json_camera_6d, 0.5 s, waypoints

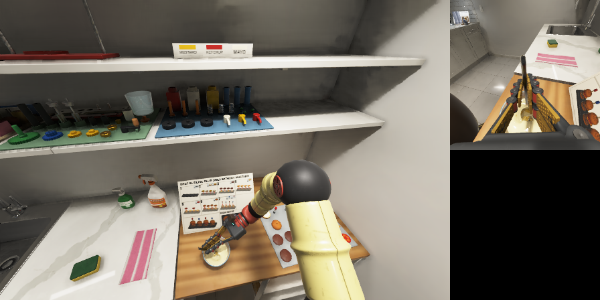R -74 434 665, -80 59 -11, -47 -50 73, 9. Base. Camera 866, 0 -82 -57
{"arm": {"position": [-0.074, 0.434, 0.665], "rotation": [-0.372, -0.632, -0.680, -0.468, -0.505, 0.725], "gripper": 0.009}, "base": [0.000, 0.000, 0.000]}

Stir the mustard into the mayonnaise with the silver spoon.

{"arm": {"position": [-0.079, 0.444, 0.649], "rotation": [-0.379, -0.633, -0.675, -0.465, -0.500, 0.730], "gripper": 0.000}, "base": [0.000, 0.000, 0.000]}
